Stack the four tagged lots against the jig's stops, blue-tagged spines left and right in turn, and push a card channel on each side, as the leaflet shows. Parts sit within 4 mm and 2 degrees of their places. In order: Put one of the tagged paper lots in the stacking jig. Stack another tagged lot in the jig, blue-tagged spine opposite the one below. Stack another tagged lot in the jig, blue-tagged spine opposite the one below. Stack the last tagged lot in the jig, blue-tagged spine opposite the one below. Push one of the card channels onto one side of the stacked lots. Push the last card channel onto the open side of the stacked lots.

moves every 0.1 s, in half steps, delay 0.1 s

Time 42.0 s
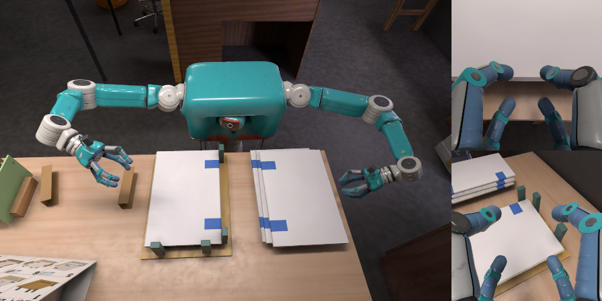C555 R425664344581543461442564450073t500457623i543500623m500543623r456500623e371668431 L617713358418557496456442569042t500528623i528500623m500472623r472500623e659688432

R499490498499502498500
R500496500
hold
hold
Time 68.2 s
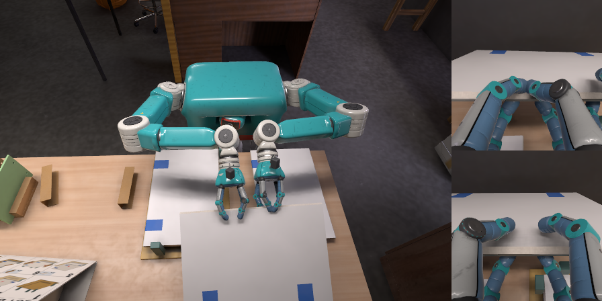C555 R507669313506542409432568527036t500476623i524500623m500525623r475500623e434657376 L535663317503531405430433475013t500506622i506500623m500479621r478500622e603652387

Rt500504500i496500500m500496500r504500500 Lt501468465i460504446m504524489r532509482
Rt500504500i496500500m500496500r504500500 Lt501468465i460504446m504524489r532509482
Rt500504500i495500500m500496500r504500500 Lt501468465i460504446m504524489r532509482
Rt500504500i495500500m500496500r504500500 Lt501468465i460504446m504524489r532509482
Rt500504500i495500500m500496500r505500500 Lt501468465i460504446m504524489r532509482
Rt500504500i495500500m500496500 Lt501468465i460504446m504524489r532509482
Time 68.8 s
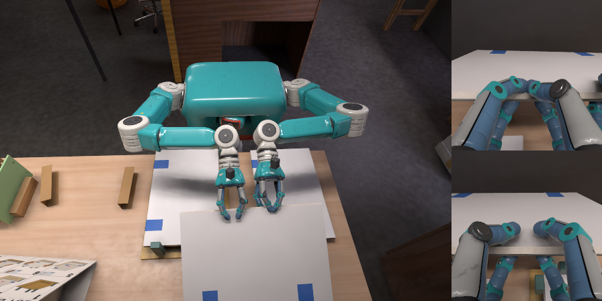C555 R507669313506542409432568527023t500482623i518500623m500519623r481500623e434657376 L535663317503531405430433475013t500506622i506500623m500479621r478500622e603652387

Rt500504500i495500500m500495500r505500500 Lt501468465i460504446m504524489r532509482
Rt500504500i499500500m500499500r500500499 Lt501468465i460504446m504524489r532509482
Rt500511494i483500490m500483491r517500491 Lt501468465i460504446m504524489r532509482
Rt500522485i468500475m500468476r532500476 Lt501468465i460504446m504524489r532509481
Rt500529475i460500461m500460461r541500462 Lt501468465i460504446m504524489r532509481
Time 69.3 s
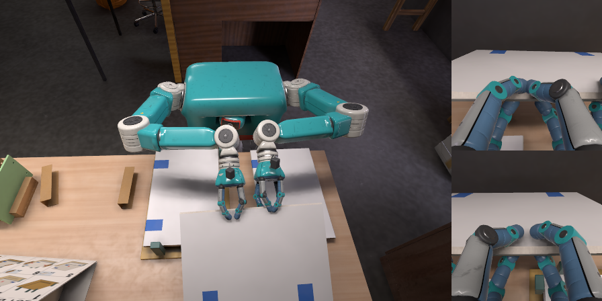C555 R507669313506542409432568527014t500487623i513500622m500515623r485500622e434657376 L535663317503531405430433475013t500506622i506500623m500479621r478500622e603652387

Rt500527477i462500464m500461463r539500464 Lt501468465i460504446m504524489r532509482
Rt500526478 Lt501468465i460504446m504524489r532509481
Rt500525479 Lt501468465i460504446m504524489r532509481
Lt501468465i460504446m504524489r532509481
Lt501468465i460504446m504524488r532509481
L501496502500500500500t501481485i472502476m502513495r518503492
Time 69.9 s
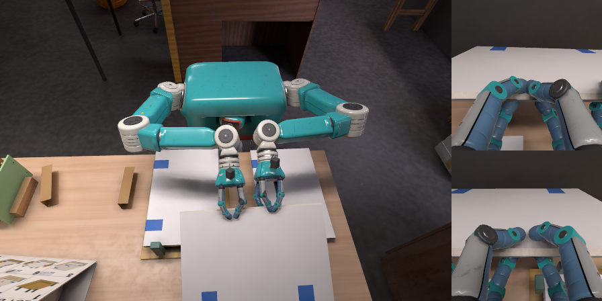C555 R507670313506542410432568527012t500489621i512500622m500515622r485500622e434657376 L535663317503531405430433476013t500505621i506500622m500479622r478500622e603652387

Lt500501500i499500500m500501500r501500500
Lt500502500i501500500m500499500r498500500
Lt500502499i502500499m500497500r497500500
L500496504t500502499i503500499m500496500r496500500
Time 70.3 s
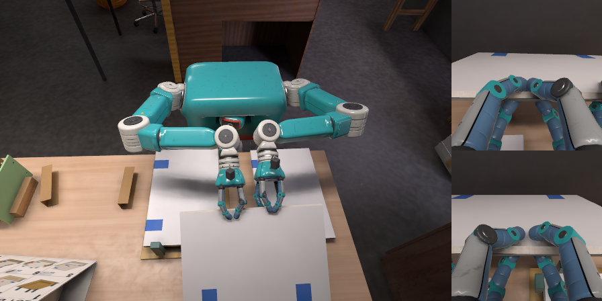C555 R507670313506543410432567528013t500488621i512500622m500515622r485500622e434657376 L535663317503532405430433475017t500508622i508500624m500478622r476500622e603652387

Lt500512500i512500499m500492500r492500500
Lt500522501i523500500m500481500r481500500
Lt500521501i522500500m500477500r478500500
Lt500514501m500484500r486500500
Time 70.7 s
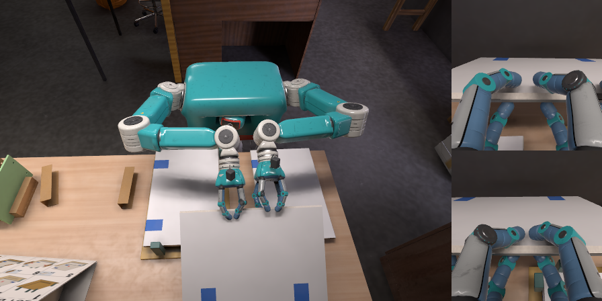C555 R507670313506544410431567528013t500488621i512500622m500515622r485500622e434657376 L535662317503531405430433476044t500523622i521500623m500466623r465500622e603652387

Li508500500m500497500r497500500
L500494515m500505501r505500501
L499486536m500509501r508500501
L503480554502504499500t500501500m500509500r509500500
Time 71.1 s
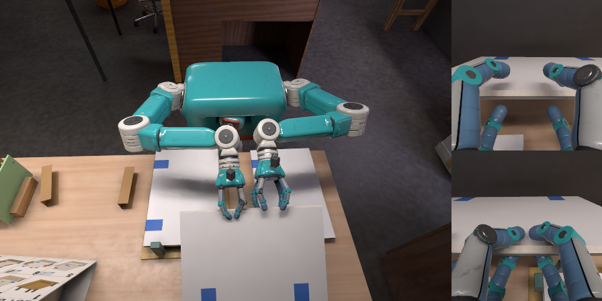C555 R507670313506544410431566528013t500488621i512500622m500515622r485500622e434657376 L535662319503531405430433476060t500532623i532500623m500458623r458500623e603652387

L513480562504510498500m500507500r508500500
R488490503493496499500 L530486555505518497500
R464488503487490501500 L544496537509526496500
R435484503483484501500 L550504523513532494500
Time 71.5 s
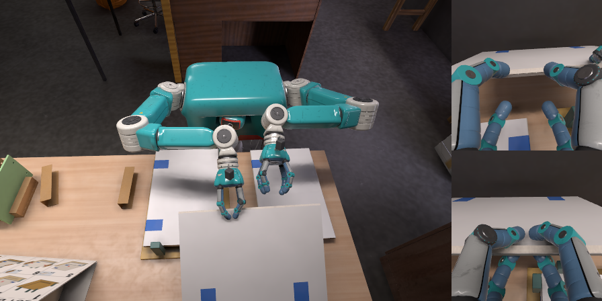C555 R505669313507543410430566526013t500488621i512500622m500515622r485500622e433657376 L539660330494534406427434481054t500533623i533500623m500466623r466500623e610649391

R413482507481478502500e384510536 L552506518513534494500
R399478516485472500500 L555506519513536494500
R395480524488470499500 L555504519513536494500
R395484531493468499500 L553504520513536494500
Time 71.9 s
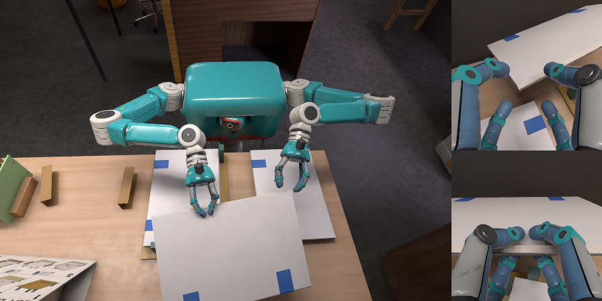C555 R486667315523535409425566507013t500488621i512500622m500514622r485500622e410659384 L550662334473544414421439494053t500533623i533500623m500466623r467500623e629653401

R396486532495466498500 L554506517513534494500
R403486534496464495500 L554506517511534495500
R415488535496462495500e422506604 L554504517511536495500
R431492532497462495500e444504590 L554506517511534495500
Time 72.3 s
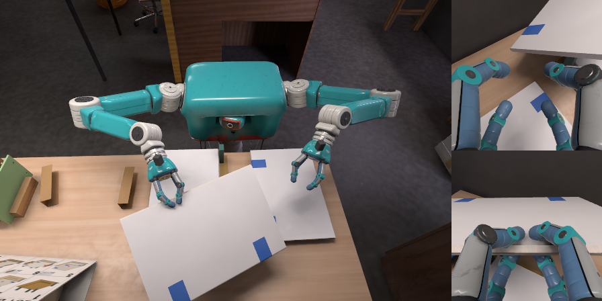C555 R465665321545534418426566486013t500488621i512500622m500514622r485500622e385663403 L561664338454552428419443510053t500533623i533500623m500466623r467500623e642658412

R445492528497466493500 L554508517511532495500
R454492524496468491500 L552512518510534493500e521516528
R458492524495466489500 L556520521508534494500e522516529
R461494525495464489500e480532524 L561530527507536497500
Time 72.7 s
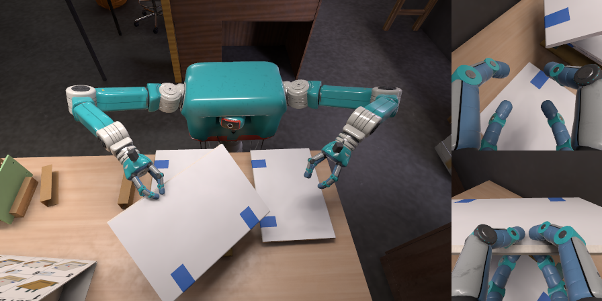C555 R454665328566532432433567468013t500488621i512500622m500514622r485500622e376664419 L572668341441560446421445526053t500533623i533500623m500466623r467500623e648662419

R462494527493464490500 L566544533504536500500
R462496528496462491500 L570556536503536501500t500499500m500501500r501500500
R462494528496462491500 L569564541501536502500t500493498i491500498m500510497r510500497
R464494527497462488500 L568568542499534503500t500499500i499500500m500501500r501500500
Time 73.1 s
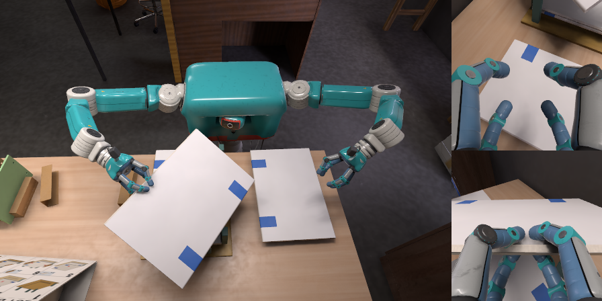C555 R445666334582529451446568450013t500488621i512500622m500514622r485500622e373670423 L587679349429561465430444544052t500533623i533500623m500467623r467500623e654668428

R463496526497462488500 L568572542499532503500t500492498i489500497m500511497r511500497
R462498527498462490500 L568572542499530503500t500499501i499500501m500501501r500500501
R462500528499460489500t500526480i462501464m499462464r539501464 L566572542498530505500t500494499i492500498m500509498r509500498
R464504527499460489500i462501464m499462464r539501464 L562574540498530505500t500502501i503500502m500497502r497500502
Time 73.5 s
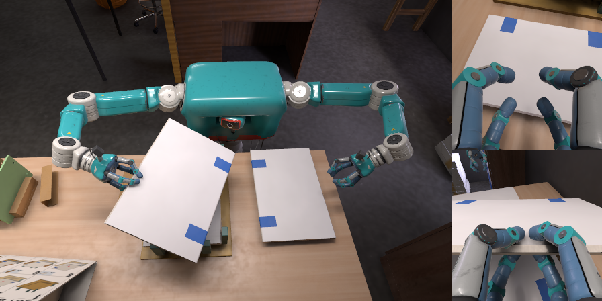C555 R437666339593525475464568436013t500488621i512500622m500514622r485500622e373674421 L601695358422559482443443559039t500527622i526500622m500474622r474500622e658672437

R464520523499462489500i462501464m499462464r539501464 L550578532499526503500t500501501m500498501r498500501e504516505
R466532518502466490500i462501464m499462464r539501464 L531578525500520500500i504500502e503518497
R473534513503470492500i462501464m499462464r539501464 L509566514e502518495
R483528510503478492500i462501464m499462463r539501464 L494550507500504500500e501516493
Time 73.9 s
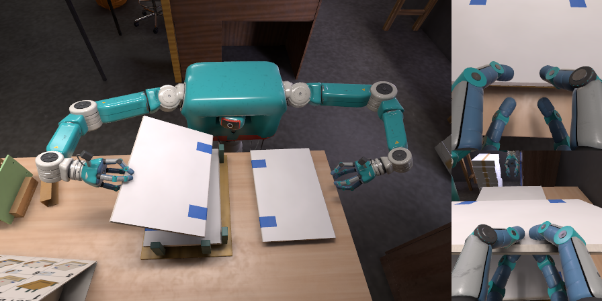C555 R430672344598522499484568428013t500488622i513500622m500514622r485500622e374680415 L610712364418558496455442568041t500528623i528500623m500473623r473500623e659676439

R493514508504488494500i462501464m499462463r539501464 L493524503e500508496
Ri462501464m499462464r539501464
Ri462501464m499462464r539501464 L501496502
R501494502503500492500i462501464m499462464r539501464
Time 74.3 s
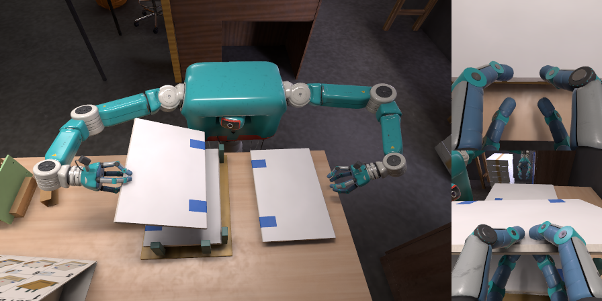C555 R428675345598521507490568428013t500488622i513500622m500514622r485500622e375683412 L609718364418558496456442568041t500528623i528500623m500473623r473500623e659678438

Ri462501464m499462464r539501464
R501494502503500492500i462501464m499462464r539501464
R501494502504500494500i462501464m498462464r539501464
R501500502i462501464m498462464r539501464
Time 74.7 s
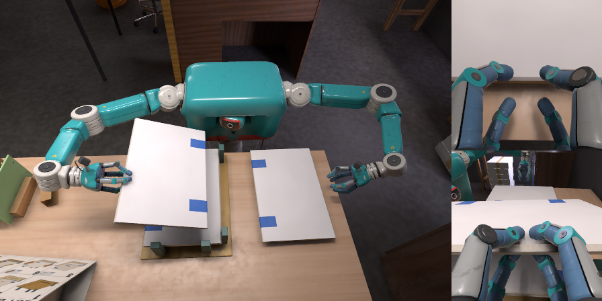C555 R428675345598519507491569428013t500488622i513500622m500514622r485500622e375683412 L609718364418558496456442568041t500528623i528500623m500473623r473500623e659678438

R500520500505500496500i462501464m498462464r539501464
R502542499506500495500i462501464m498462464r539501464
R502562499506502495500i462501464m498462464r539501464
R501572497506502495500i462501464m498462464r539501464e495524509
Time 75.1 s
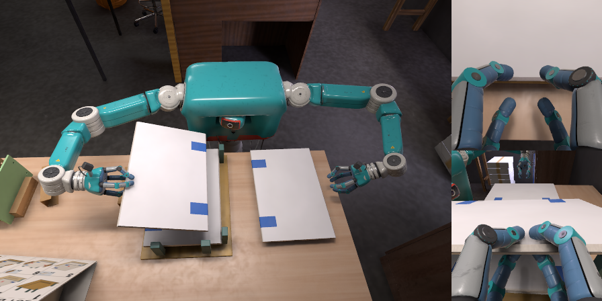C555 R428683345598519507491571430013t500488622i513500622m500514622r485500622e375685412 L609718364418558496456442568041t500528623i528500623m500473623r473500623e659678438

R501576497506502495500i462501464m498462464r539501464
R503572497506502495500i462501464m498462464r539501464
R502568499505502497500i462501464m498462464r539501464
R500558500504502498500i462501464m498462464r539501464
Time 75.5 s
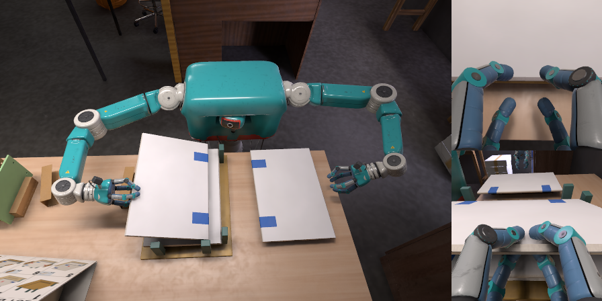C555 R429700344598519506490573432013t500487622i513500622m500514622r485500622e374691413 L609718364418558496456442568041t500528623i528500623m500473623r473500623e659678438

R501552502502502499500i462501464m498462464r539501464
R502550499503502503500t500527478i462500463
R502542499504502505500
R502536499503500507500
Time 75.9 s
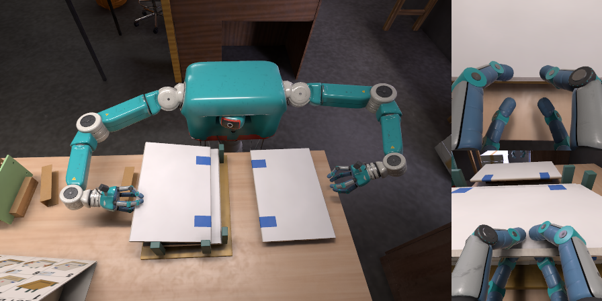C555 R428712343598520504488572432011t500490620i513500622m500514622r485500622e374696413 L609718364418558496456442568041t500528623i528500623m500473623r473500623e659678438

R504532500504498509500t500524480i462500464
R504528498504498509500
R505520496504498509500
R506510493503498512500
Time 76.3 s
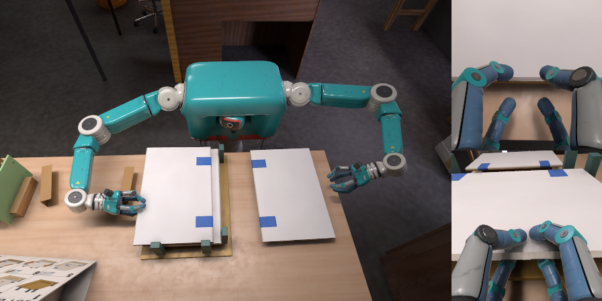C555 R429719343597524504485571432011t500491620i513500621m500515623r484500623e375699413 L609718364418558496456442568041t500528623i528500623m500473623r473500623e659678438

R506504495502498519500t500523482i462500466m500461463r540500462
R506504495500500529500t500516489i472500480m500470478r531500478
R509504496498500534500t500504498i492500497m500491496r509500496
R510502498499502536500t500499500i501500500m500500499r500500499e497458499
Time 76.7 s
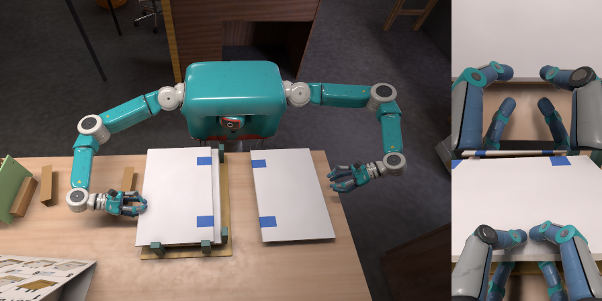C555 R430721343594535505478568430012t500491619i513500621m500516624r483500624e376697412 L609717364418558496456442568041t500528623i528500623m500473623r473500623e659678438

R513504499499502540500t500497501i502500501m500501499r499500499
R514506498499500540500t500499500i501500501m500498498r502500498
R515510500500500538500t500498500i502500502m500498498r502500498
R514512502499500536500t500493501i507500502m500502498r498500498
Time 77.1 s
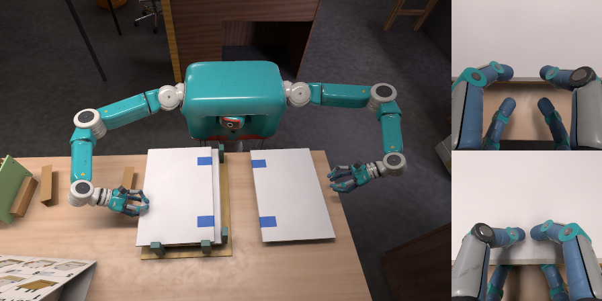C555 R431721342582557503462559429020t500488619i515500620m500522625r477500625e375689412 L609717364418558496456442568041t500528623i528500623m500473623r473500623e659678438

R514514502501500530500t500479503i519500503m500511497r490500497
R507516501502500523500t500470504i528500504m500515497r485500497
R489514501t500475503i531500505m500516497r485500497
R469508499501500506500t500491501i526500503m500509500r491500500
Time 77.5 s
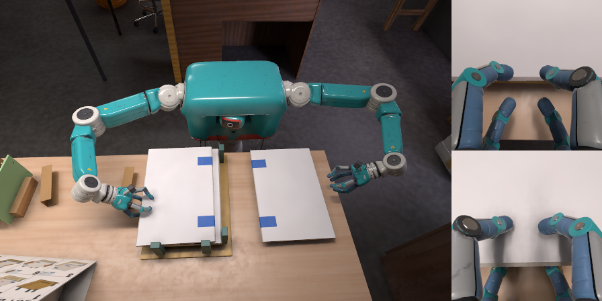C555 R431722343572570502453551428053t500466622i531500621m500533622r467500622e376686411 L609718364418558496456442568041t500528623i528500623m500473623r473500623e659678438

R455500499t500501501i516500501m500502501r499500501
R461492507t500502500i499500500m500497501r503500501
R479486527t500505499i484500499m500490499r510500499
R493480547i483500499m500492499r508500499
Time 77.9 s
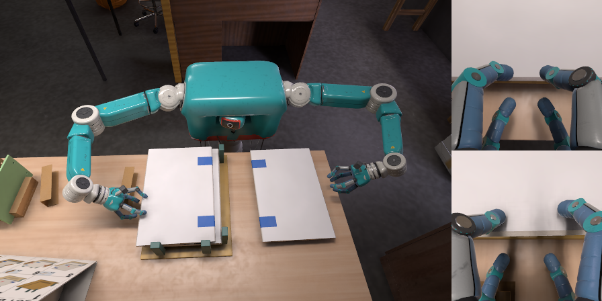C555 R424723343571571503452551429062t500462623i548500623m500537622r463500623e375685413 L609718364418558496456442568041t500528623i528500623m500473623r473500623e659678438

R498474558t500501500i490500500m500497500r503500500
R500472562500502500500t500495501i503500500m500507501r493500501
R502474561t500492501i508500501m500511502r489500502
R510476550m500510501r490500501
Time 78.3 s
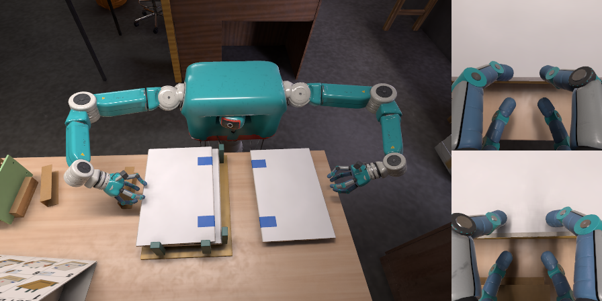C555 R423718355570571502451550429059t500462623i537500623m500535622r465500623e371679424 L609718364418558496456442568041t500528623i528500623m500473623r473500623e659678438

R525484526
R538494502
R544496491
R542496492
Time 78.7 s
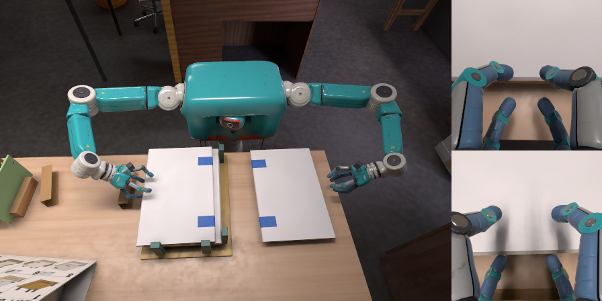C555 R429716360570571502451550429072t500457623i542500623m500542623r456500623e370675428 L609718364418558496456442568041t500528623i528500623m500473623r473500623e659678438

R535496495
R522496496
R511496499r502500500
R503496501
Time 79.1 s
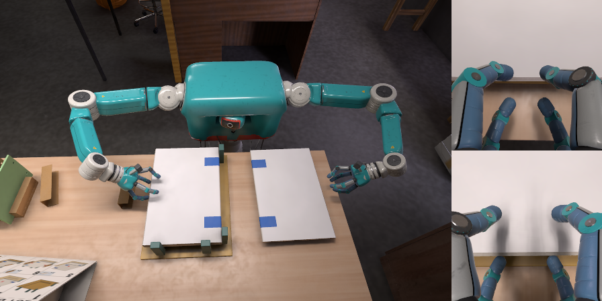C555 R435716358570571502451550429073t500457623i543500623m500544623r455500623e371677424 L609717364418558496456442568041t500528623i528500623m500473623r473500623e659678438

R489492501
R476482500500498500500m500498500r504500500
R471464500500498500500m500499500r502500500
R478450501r501500500
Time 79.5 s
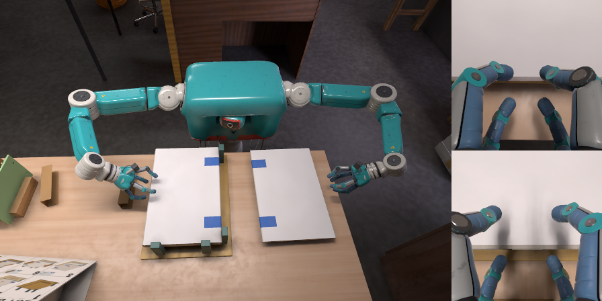C555 R432713358570571503451550429072t500457623i543500623m500543623r458500623e371677425 L609718364418558496456442568041t500528623i528500623m500473623r473500623e659678438

R490444498499500498500r499500500
R506442493499502494500e505490491
R528434480501504488500e509496476
R549426473500506485500e513498466
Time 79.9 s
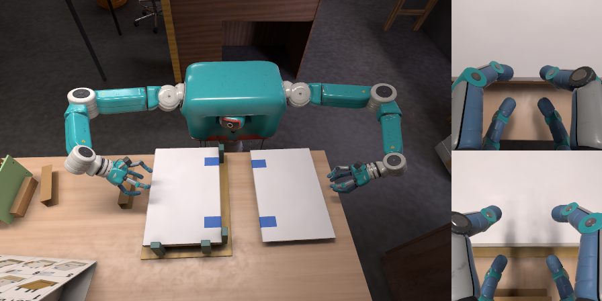C555 R431702357572569502452552429072t500457623i543500623m500543623r457500623e371674425 L609718364418558496456442568041t500528623i528500623m500473623r473500623e659678438

R564426473499508483500e515502460
R574432479500508485500
R585448487499504489500
R596466498
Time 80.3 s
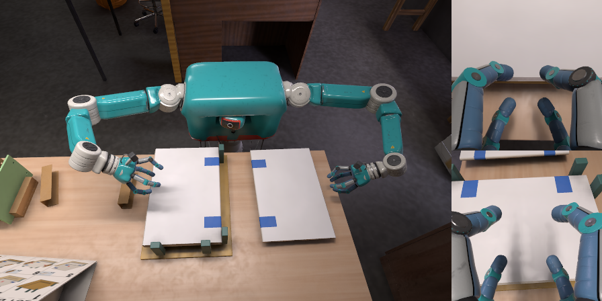C555 R446687351580560498455557431072t500457623i543500623m500543623r457500623e374675416 L609717364418558496456442568041t500528623i528500623m500473623r473500623e659678438

R603486508500498500500
R602498517500498504500
R601504519499496507500e535490451
R604506520500496509500t500496500i504500500m500503500r497500500
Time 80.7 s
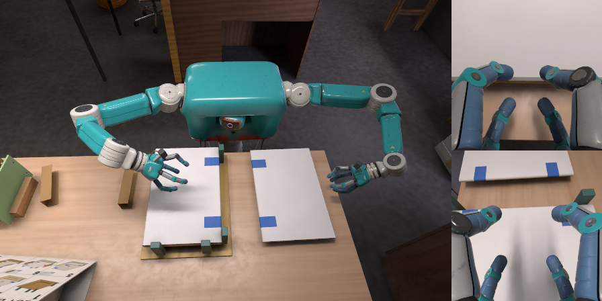C555 R468685352579561499455557431072t500457623i543500623m500543623r457500623e380675406 L609718364418558496456442568041t500528623i528500623m500473623r473500623e659678438

R604506520500496509500
R601506519499496507500t500497500m500503500r497500500
R601508519499496507500
R603512519499496507500
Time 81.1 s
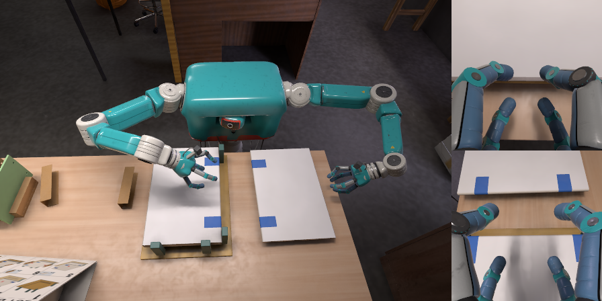C555 R491687356575566502454554429078t500454623i546500623m500545623r455500623e391673393 L609718364418558496456442568041t500528623i528500623m500473623r473500623e659678438

R600522516501496506500
R594536512500496504500e568494456
R584552510e559508462
R577564509e553520467
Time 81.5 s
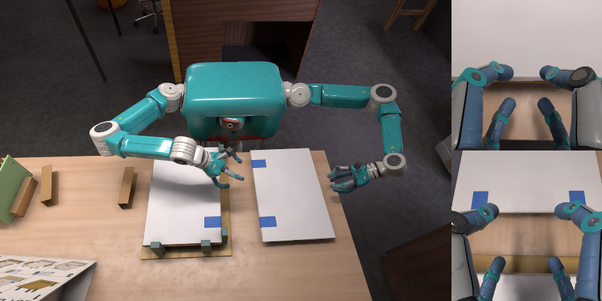C555 R512694359572570504454552428078t500454623i546500623m500546623r454500623e406672382 L609718364418558496456442568041t500528623i528500623m500473623r473500623e659678438

R569572506500500500500
R561570503
R547554502
R533538505
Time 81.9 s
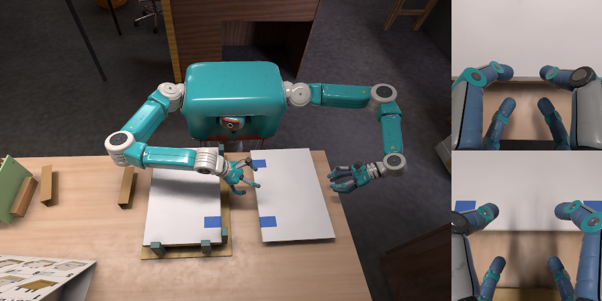C555 R526710360571570505454552428078t500454623i546500623m500546623r454500623e417677375 L609718364418558496456442568041t500528623i528500623m500473623r473500623e659678438

R517518503 L499496503
hold
hold
hold
hold
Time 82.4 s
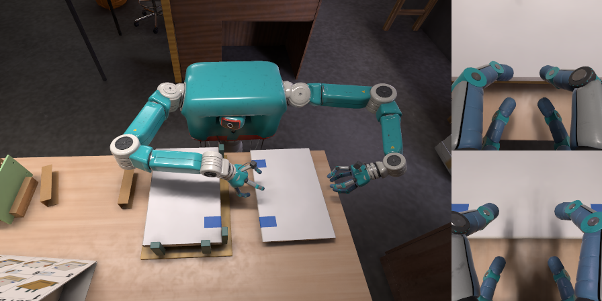C555 R530714360571570504454551428078t500454623i546500623m500546623r454500623e421679374 L609718364418558496456442568041t500528623i528500623m500473623r473500623e659678438

hold
R500496500
hold
hold
R509514500 L495520503
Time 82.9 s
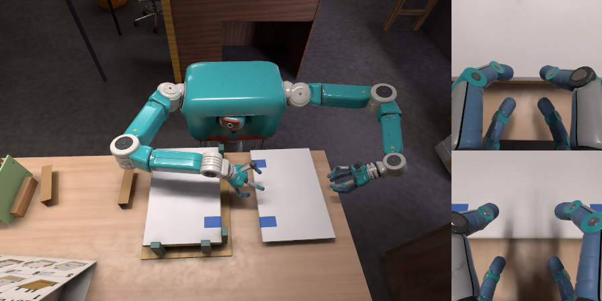C555 R530714360571570504454551428078t500454623i546500623m500546623r454500623e421679374 L609718364418558496456442568041t500528623i528500623m500473623r473500623e659678438

R517534499498500501500 L489542501498500501500
R523544498 L479546498
R524542500498500501500 L471538500
R527528501498500501500 L463520502
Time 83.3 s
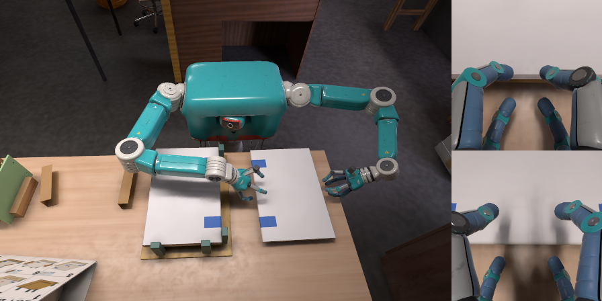C555 R533722360571570504454551427078t500454623i546500623m500546623r454500623e424683372 L606726364418557496456442569041t500528623i528500623m500473623r473500623e659681437

R529510502 L463504502
R532498503 L476496500
R530496504
R521496503
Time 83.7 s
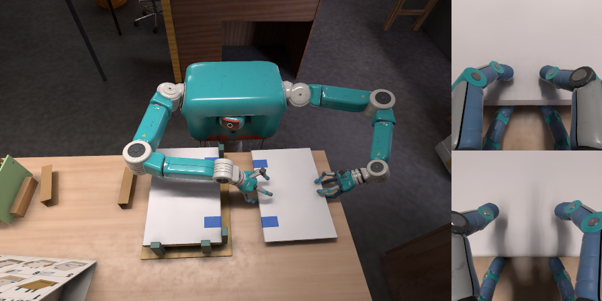C555 R539725360570571504454550427080t500454623i546500623m500547623r453500623e430685371 L599728364418557496456442569041t500528623i528500623m500473623r473500623e659683435

R508492503
R488480503 L501488502
R474460501m500498500 L503478501
R467436500m500499500 L501474502
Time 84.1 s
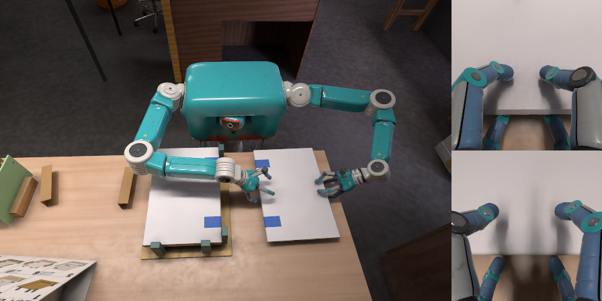C555 R539723360571571504454550427079t500454623i546500623m500547623r453500623e431684371 L600727363418557496456442569042t500528623i528500623m500473623r472500623e659683435

R467418500 L501474502t500496500i496500500m500499500r499500500
R464408499 L501482502t500495500i495500500
R457408498500502500500e462454518 Lt500495500i495500500
R439420493499506498500e447460524 Lt500495500i495500500
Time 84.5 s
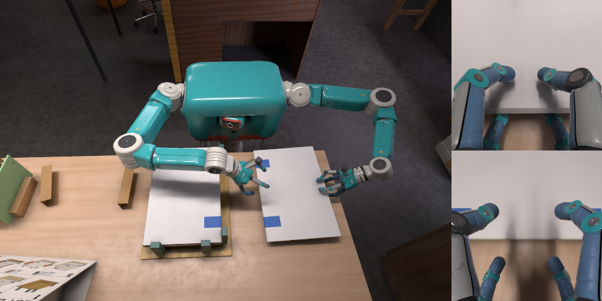C555 R532706359571570503454550427079t500454623i546500623m500546623r453500623e425677373 L600724363418557496456442569040t500524623i525500623m500471623r470500623e659681435

R424432489498510496500 Lt500495500i495500500
R413448483499514494500 Lt500495500i495500500
R405458480498516492500 Lt500495500i494500500
R400464480498516492500 Lt500495500i494500500
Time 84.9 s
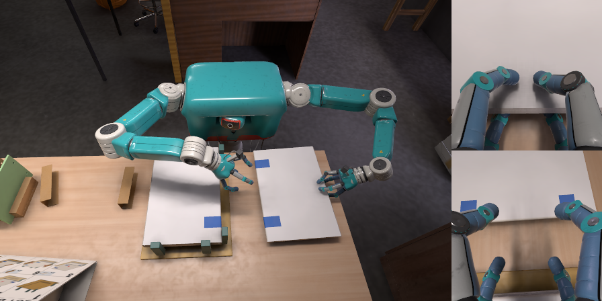C555 R515693355573568496449551431079t500454623i546500623m500546623r453500623e411671379 L600724363418557496456442569034t500518623i520500623m500470623r470500623e659681435

R400466480498516492500 Lt500495500i494500500
R402466479498516492500 Lt500495500i494500500
R402466479498516492500e434496561 Lt500495500i494500500
R401466477498516492500 Lt500495500i494500500
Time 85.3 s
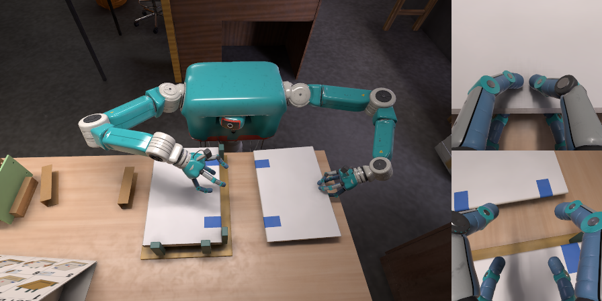C555 R493686350577563486444554437079t500454623i546500623m500546623r453500623e394671391 L600724363418557496456442569029t500512623i513500624m500470623r470500623e659681435

R401464477498516492500 Lt500495500i494500500
R401466477500518491500 Lt500495500i494500499
R402468479498518492500 L501494502t500494500i498500499r501500500
R399472482498518492500 Lt500494496i489500494m500510497r510500497
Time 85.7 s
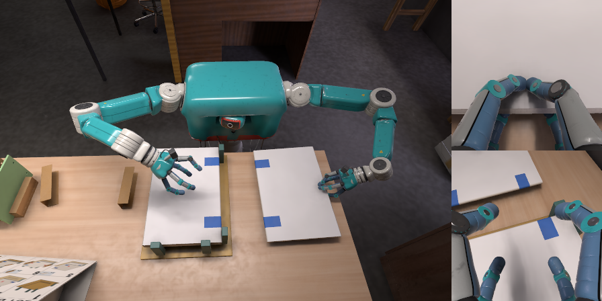C555 R472679345578558476440557444079t500454623i546500623m500546623r453500623e382671404 L600724363418557496456442569024t500507624i509500624m500470623r469500623e659681435

R398480483498518492500t500504500i496500500m500496500r504500500 Lt500482487i472500479m500528487r529500487
R397488486497520495500t500505500i494500500m500493500r507500500 Lt500473475i461500462m500542473r542500473
R396496490498522496500t500514498i480500497m500480497r519500497 Lt500472473i459500455m500544468r544500468
R396504493498524496500t500505500i495500500m500495500r505500500 Lt500477480i463500464m500537476r538500476
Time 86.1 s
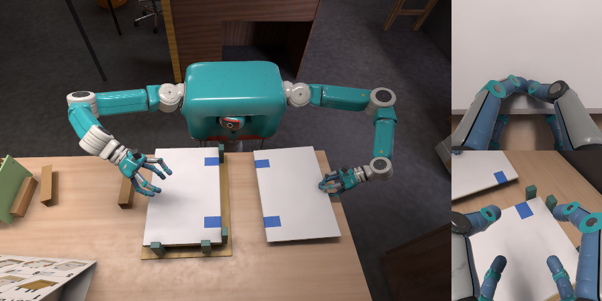C555 R449676341576553463435559452071t500457623i543500623m500542623r458500623e375670418 L600723363418556496457442569018t500504622i508500624m500473623r472500623e659681435

R396514495498526496500t500506499i492500499m500493499r508500499 Lt500480484i466500469m500534480r534500480
R397520497499526498500t500515496i480500494m500481494r520500494 Lt500477482i463500464m500538476r538500476
R400520498499526498500t500504501i496500501m500496501r504500501 Lt500475479i460500458m500541472r541500472
R401522500499526498500t500502501i498500501m500498501r502500501 Lt500474477i459500455m500542469r543500469
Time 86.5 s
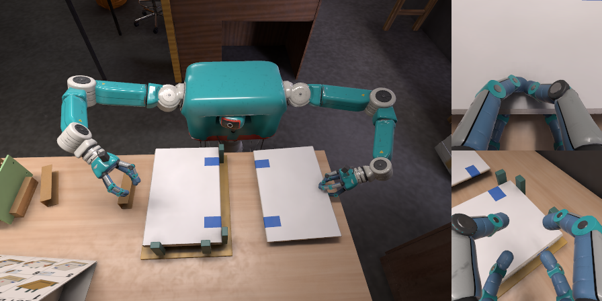C555 R426679339569551449429560465042t500471621i526500621m500527620r474500620e371667433 L600723363417556496457441569018t500504621i508500623m500473623r472500623e659682436

R398524499499526498500t500499502i500500502m500501502r500500502 Li460500456
R400522498500526500500t500513496i481500493m500482493r519500493 Lr542500469
R407520499500524500500t500504501i496500501m500497501r503500501e503490530
R421518501499520498500t500503501i499500502m500499502r501500502 Lt500476480i461500460m501540473r540500473
